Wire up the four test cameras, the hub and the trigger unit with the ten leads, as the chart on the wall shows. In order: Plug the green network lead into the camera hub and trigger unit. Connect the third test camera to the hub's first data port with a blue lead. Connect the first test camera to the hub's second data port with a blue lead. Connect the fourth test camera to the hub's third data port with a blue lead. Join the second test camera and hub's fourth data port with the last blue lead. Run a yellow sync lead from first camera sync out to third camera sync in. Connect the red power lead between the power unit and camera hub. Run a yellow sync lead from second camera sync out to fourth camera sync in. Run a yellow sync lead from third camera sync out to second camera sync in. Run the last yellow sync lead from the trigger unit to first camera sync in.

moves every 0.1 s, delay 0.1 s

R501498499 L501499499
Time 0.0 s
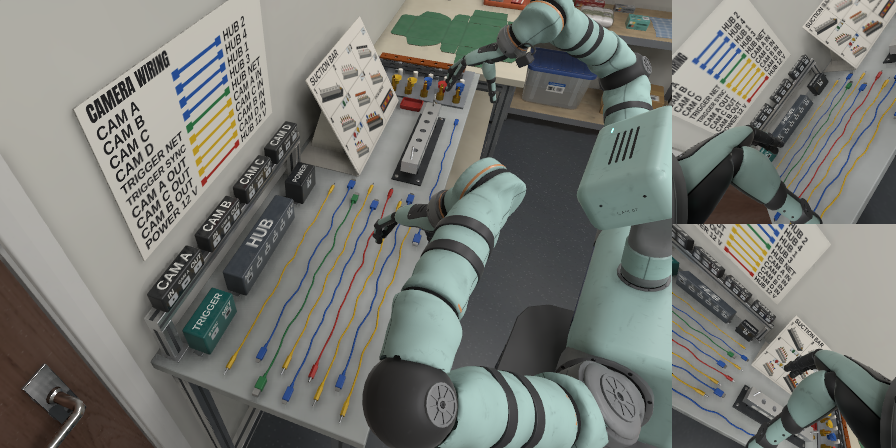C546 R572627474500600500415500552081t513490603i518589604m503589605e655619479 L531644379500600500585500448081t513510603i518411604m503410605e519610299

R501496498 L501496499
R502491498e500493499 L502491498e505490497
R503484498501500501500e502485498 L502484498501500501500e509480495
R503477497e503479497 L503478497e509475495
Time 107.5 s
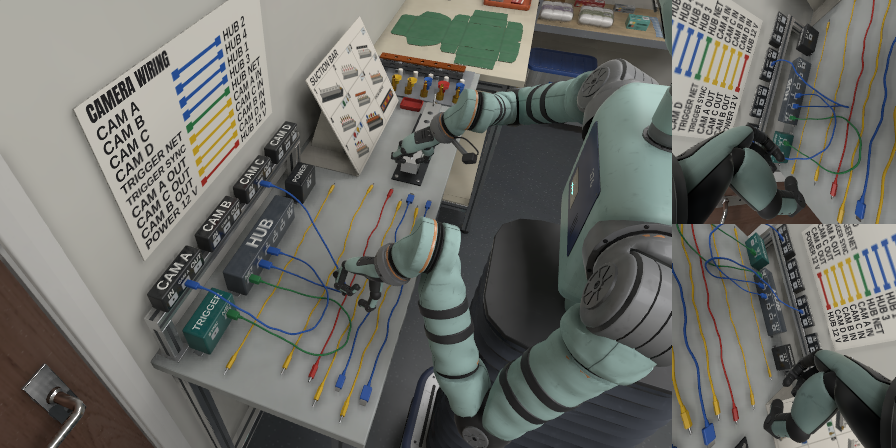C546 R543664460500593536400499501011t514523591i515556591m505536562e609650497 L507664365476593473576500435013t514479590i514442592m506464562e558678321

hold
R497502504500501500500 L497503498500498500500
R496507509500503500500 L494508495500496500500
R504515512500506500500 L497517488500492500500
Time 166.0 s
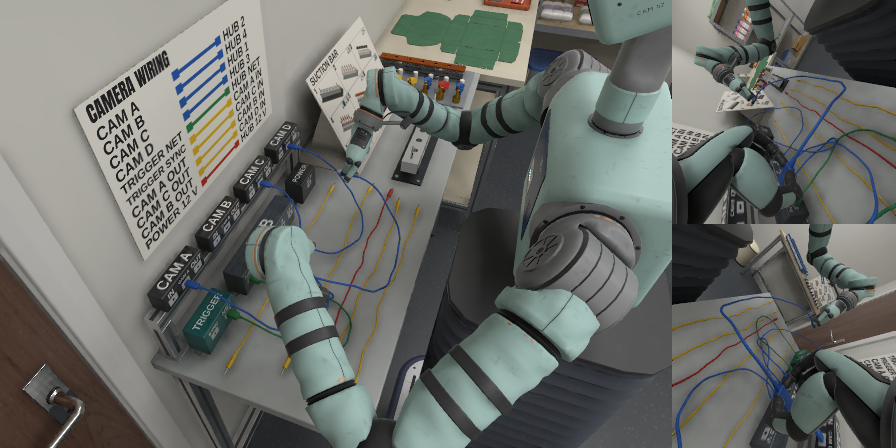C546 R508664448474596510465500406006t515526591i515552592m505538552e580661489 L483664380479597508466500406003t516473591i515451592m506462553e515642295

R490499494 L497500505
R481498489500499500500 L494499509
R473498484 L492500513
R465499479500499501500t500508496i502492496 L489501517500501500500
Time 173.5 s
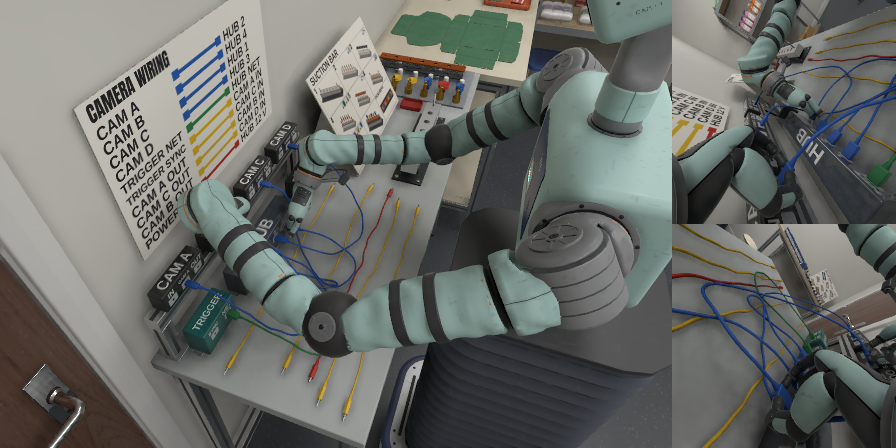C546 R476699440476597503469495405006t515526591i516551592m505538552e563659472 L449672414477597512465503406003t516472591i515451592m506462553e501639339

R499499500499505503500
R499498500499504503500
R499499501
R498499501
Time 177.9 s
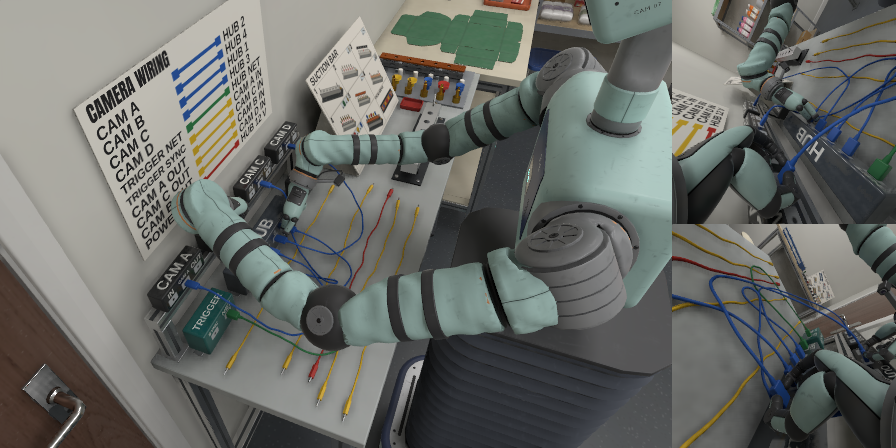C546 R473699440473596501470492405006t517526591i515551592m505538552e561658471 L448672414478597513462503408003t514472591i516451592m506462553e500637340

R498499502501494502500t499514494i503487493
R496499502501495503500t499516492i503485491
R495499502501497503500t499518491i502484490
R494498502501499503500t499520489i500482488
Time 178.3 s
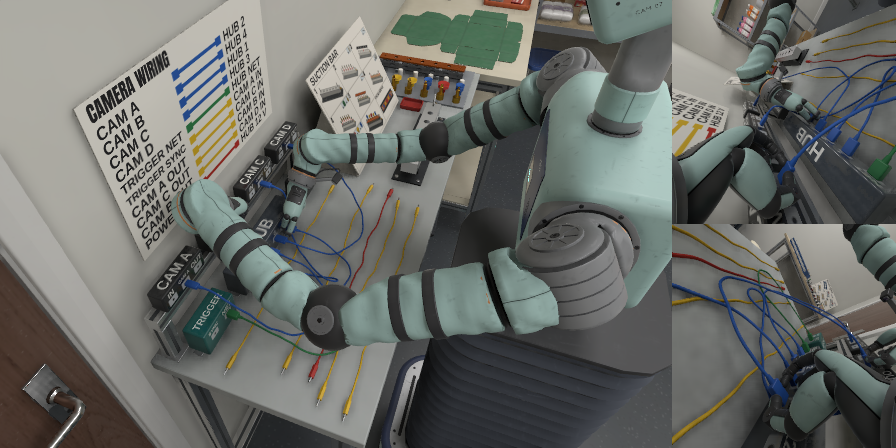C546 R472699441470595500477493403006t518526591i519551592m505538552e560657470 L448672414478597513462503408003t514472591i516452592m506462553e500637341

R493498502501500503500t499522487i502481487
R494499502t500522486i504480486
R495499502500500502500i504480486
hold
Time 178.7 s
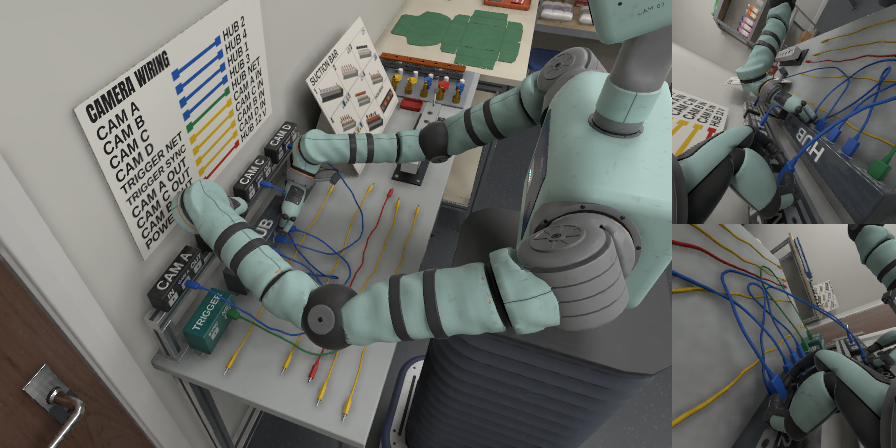C546 R470699441467594501478493403006t518526591i515551592m505538552e559657470 L448672414478597513462503408003t514472591i516452592m506462553e500637341

hold
R500499501t500521488m500499501
R502499500t499516491i503485490m500500502
R502499500t497506497i501496497m500499506
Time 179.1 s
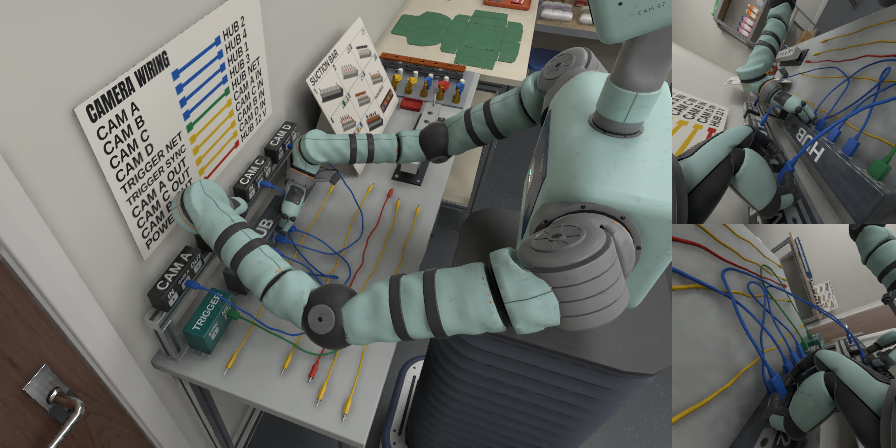C546 R470699441465594501479493403005t519526591i515551592m505538552e559657470 L448672414478597513462503408003t514472591i516451592m506462553e500637341

R503499500t495498500i499504499m500499508
R505499499500501500500t495497500i499505500
R508499498500503500500t496496500i499505500m500500505
R510500497500505500500
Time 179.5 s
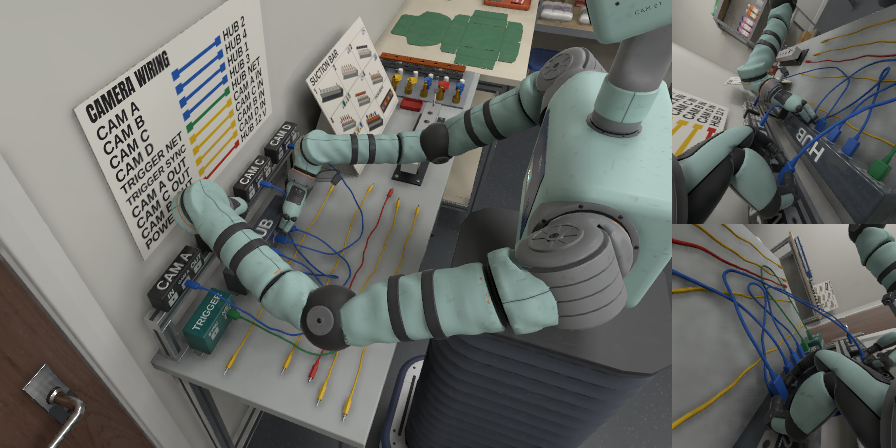C546 R471699441465594501478493403008t515525591i515554591m505537560e561658471 L448672414478597513462503408003t514472591i516451592m506462553e500637340

R512500496500506500500t500499500
R512499497500505500500
R510499497500504500500t501503500i500498500
R505500498t501505500i501495500
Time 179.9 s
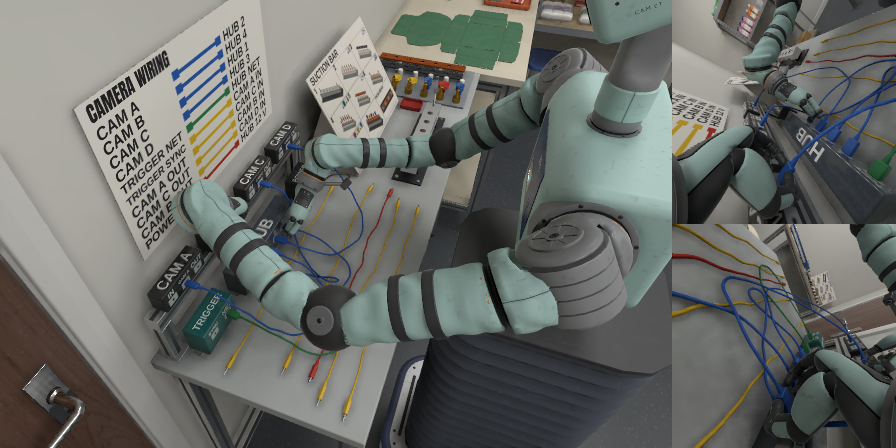C546 R475699440466594504470493405011t514523591i514557592m505537563e567662472 L448672414478597513462503408003t514472591i516451592m506462553e500637340

hold
Rt500503500i501495500
Ri501495500
R501499500i500495500
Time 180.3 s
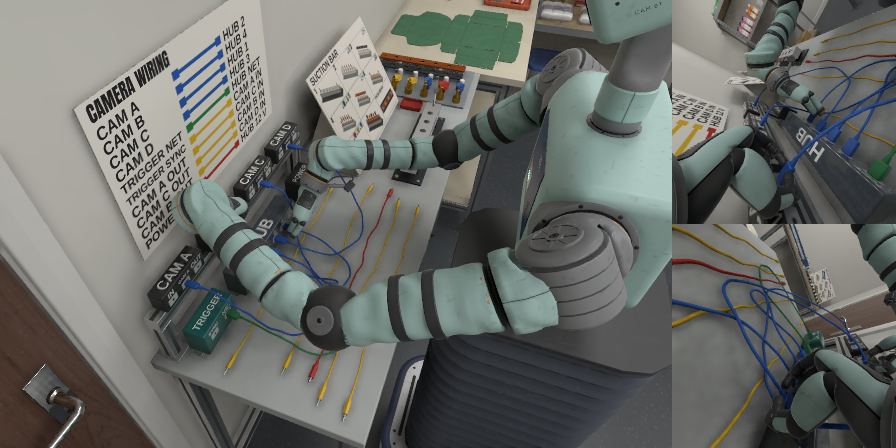C546 R476700439466594505468494405004t515527591i515552592m505537563e568663472 L448672414478597513462503408003t514472591i516451592m506462553e500637340

Rt500501500
Rt500503500
Rt500502500
Rt500502498i501496498m500500499
R500498500500499500500t500504497i501494497m500500497
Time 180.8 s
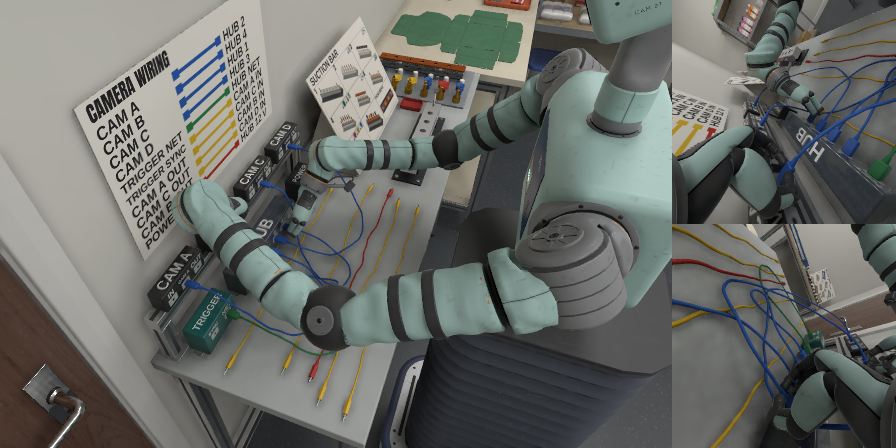C546 R477700439466594505468493405000t515530591i515547592m505537563e568663472 L448672414478597513462503408003t514472591i516451592m506462553e500637340

R499497501500498500500t500503498i501496498
R497497502500498500500i501496499m500500497
R495498503t500503499m500500497
R494498503t499504499i500496499
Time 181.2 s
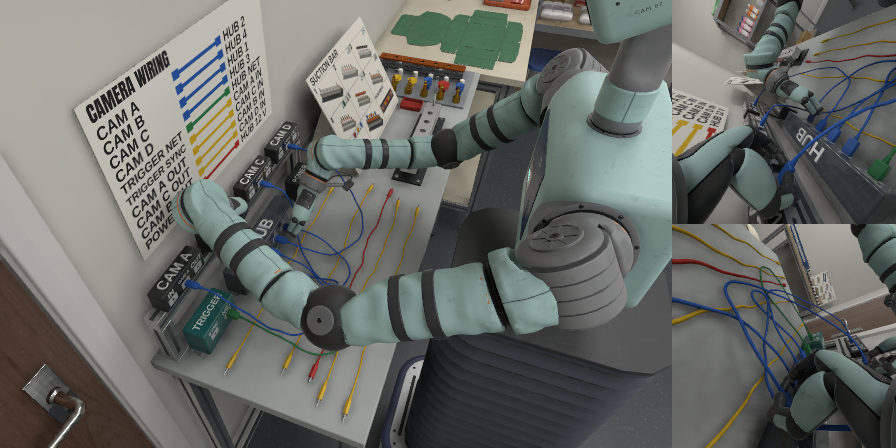C546 R476700439466594504470494405000t516530590i516545591m506537560e567662472 L448672414478597513462503408003t514472591i516451592m506462553e500637341

R494499503i500496498m500500497
R495499503
R496498504500500500500m500500498
R496498504i500496499m500500498
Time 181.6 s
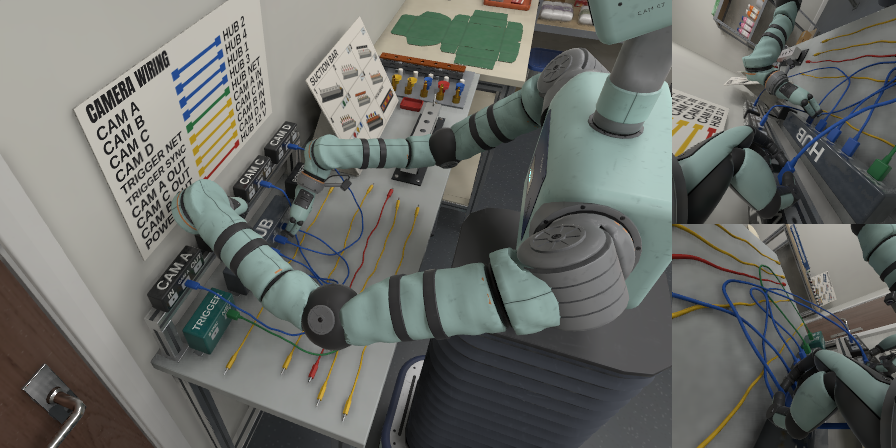C546 R475700439466594504471494405000t517530590i516545591m506537556e566662472 L448672414478597513462503408003t514472591i516451592m506462553e500637341

Rt498503499i500497499 Lt503480487
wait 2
R497498503500501500500t498502499
R499497502500502500500m500500501
R501497501499503500500
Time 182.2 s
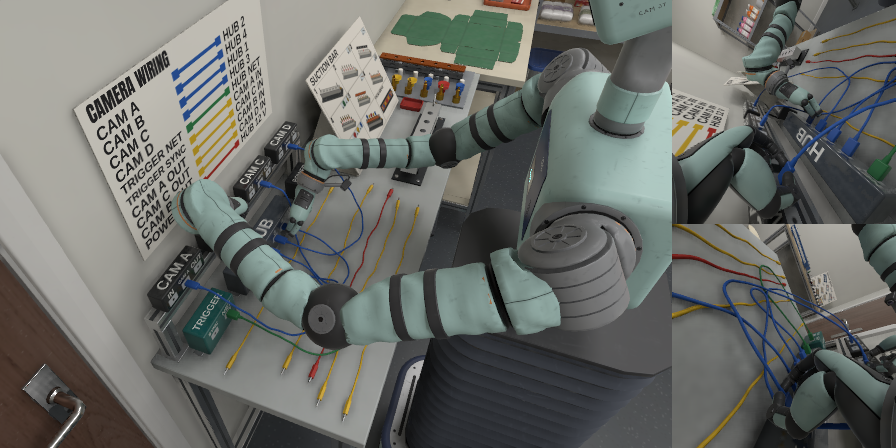C546 R475700439466594504471494405000t517530590i516545591m506537554e565662471 L448672414478597513462503408003t514472591i516451592m506462553e500637341

R503498501
hold
R502498500500501500500i500498499m500500501
R501498500m500500502
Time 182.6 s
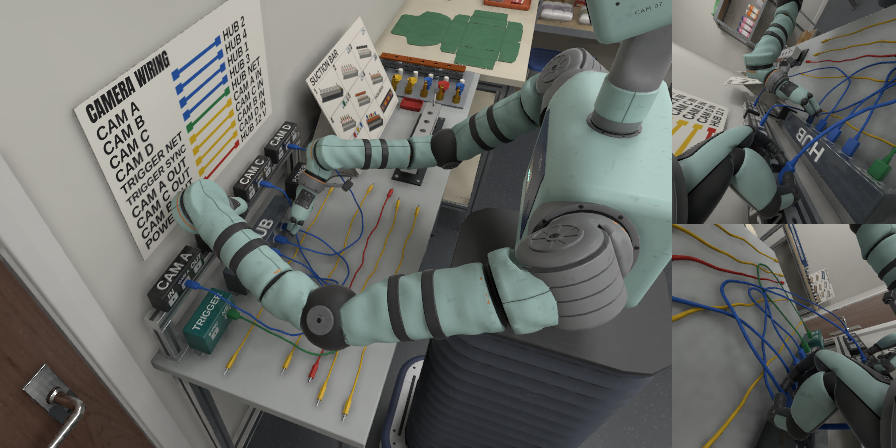C546 R475700439466594505468493405000t515530590i516545591m506537555e567663472 L448672414478597513462503408003t514472591i516451592m506462553e500637341

Rt500501500
R501498501m500500502 Lt502484491i502515490
Rt500499500i500501500 L500498500t501494497i501506497
R502498502t499496501i499506500m500499503 L500498499t500501500i500499500
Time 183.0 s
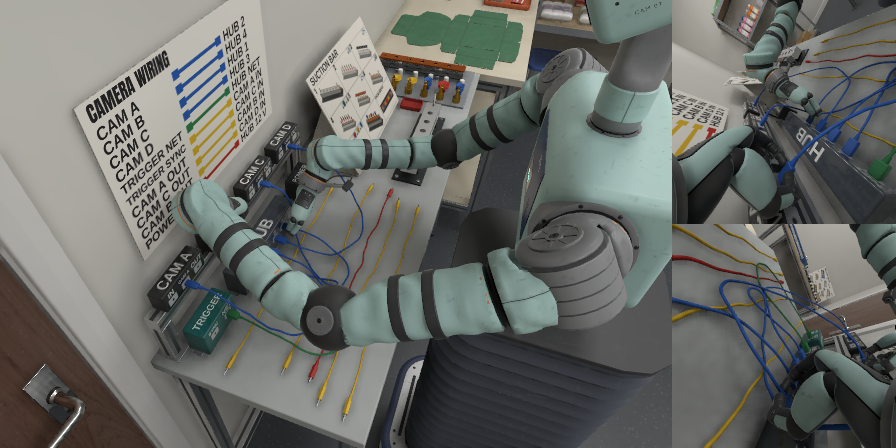C546 R475699439466594505468493406000t515530590i516545592m506537557e567663472 L448672414478597513462503408003t514472591i516451592m506462553e500637341

Rt499494500i499510500m500499504 Lt500502500
R502498500t499494501i499509500 L502498499t499503500i499498500
R505497498t500496500 L506497498t500503500i500498500
R510494495501500499500t500498500i500502500m499501502 L511495496i500497500
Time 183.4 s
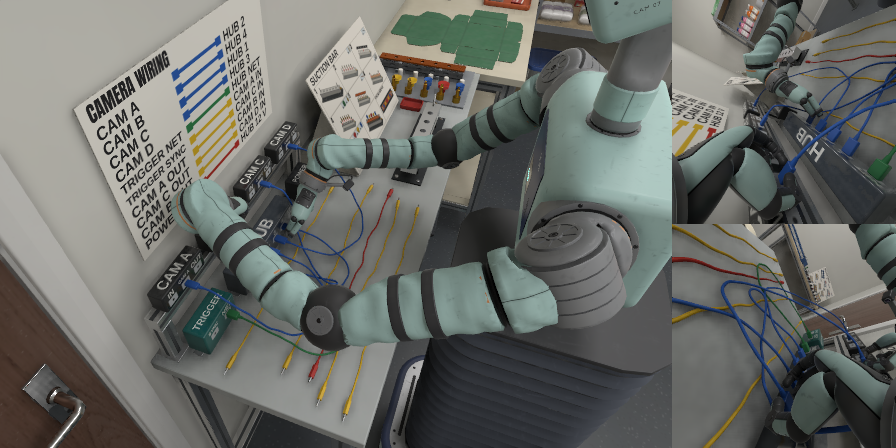C546 R476699440466594505468493406009t514524591i514555592m506536561e567663472 L448672414478597513462503408006t514475591i516449593m506462553e500637340

R510486490502501496500 L518486493499499499500t500502500i500496500
R508477487503502494500 L521479490498496499500t500501500i499497499m500501504
R504468488502506494500 L516480482498491498500t500499500i499499499m500500505
R501461489499511495500 L510486474499486496500t500499500m500500505
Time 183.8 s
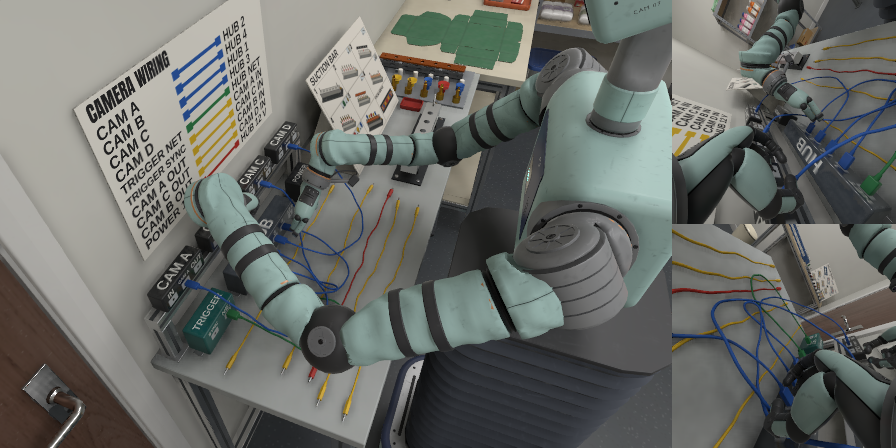C546 R480692436472596509465498407011t515523591i515556592m505537562e567662473 L455666410478597510466502406010t514476591i515446592m506463555e501639333

R500458491498514497500e489492499 L503492470500484496500m500500505
R500457494497516498500 L498498469501483497500m499500504
R501460499497517498500 L496500469501482497500m499500503
R503466506497517499500 L496500470501482497500m500500502
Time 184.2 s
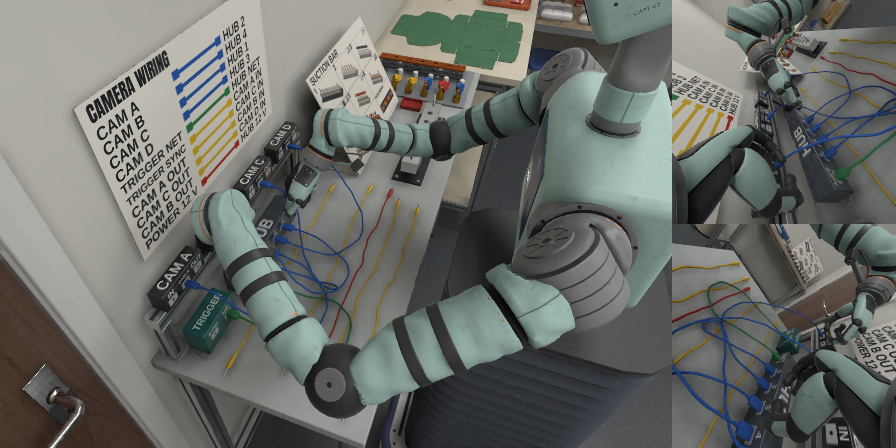C546 R479674432479597511444497417011t515523591i515556592m505537563e563658474 L456664397481598505491503400009t514476591i515446592m505463561e503639319

R507475516496517499500 L497501470501482497500
R510485527496517498500 L497500470501483497500
R512492535497517498500e514504514 L497500470501483497500
R514496540497517499500 L496499470501482497500
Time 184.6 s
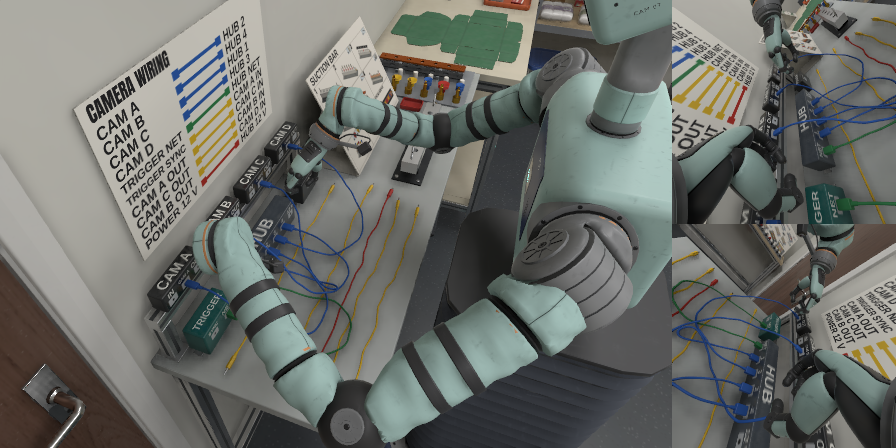C546 R482665441484598511424495435011t515523591i515556592m505537563e564656479 L454664383484599502519505402009t514476591i515446592m505463562e507640306

R515498542497517499500 L496499470501482497500
R514499542497517498500 L497499470501482497500e511500482
R514499542498517498500 L497502473501483497500
R514499542498517498500 L497506476501483498500
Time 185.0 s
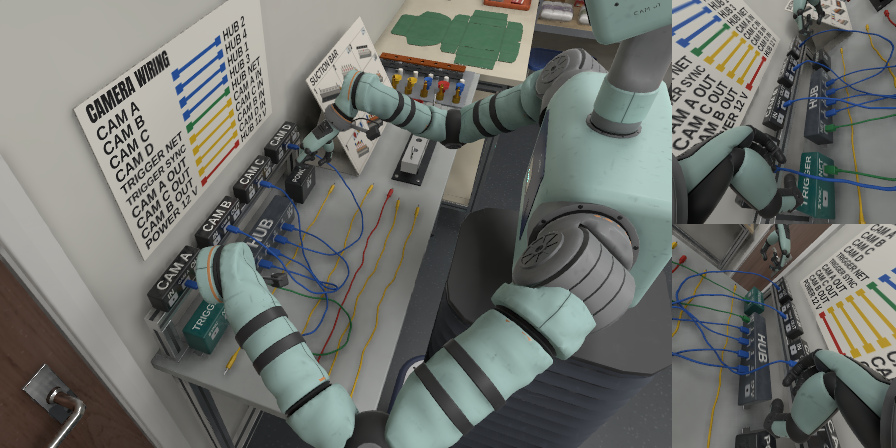C546 R489665459489599510410494457011t515523591i515556592m505537563e573658486 L452665369489599500545505411009t514475591i515446592m505463562e512639296

R514498542497517499500e518502512 L498510481500482498500
R515499542497517499500e517502510 L499514485501482497500
R514502539498517498500e516501509 L500520490501482497500
R512506535498517498500i500499500e515502506 L500524494501483498500
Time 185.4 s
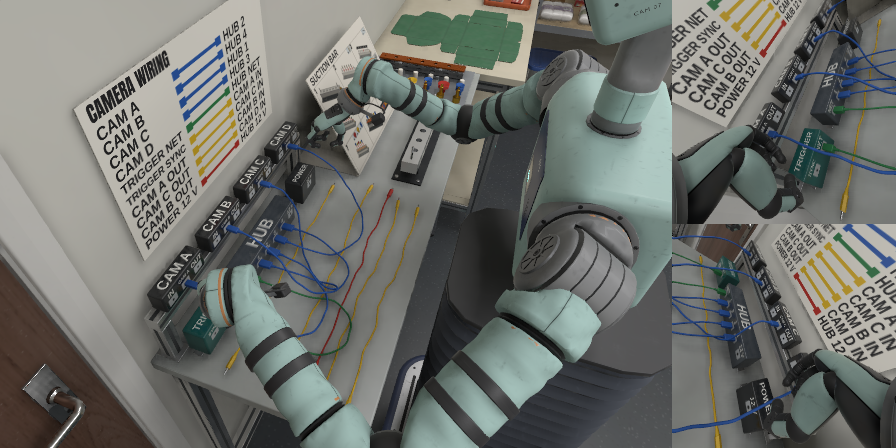C546 R495665478493599508402494482011t515523591i515556592m505537563e581659492 L450671361493600500568504427009t514475591i515446592m505463562e517641291

R510515529497517498500 L501527497501483498500
R508524523497517499500t500501500 L501529498500482498500
R506532516498517499500 L501529499500482498500
R505537511498517499500 L501528499501483498500
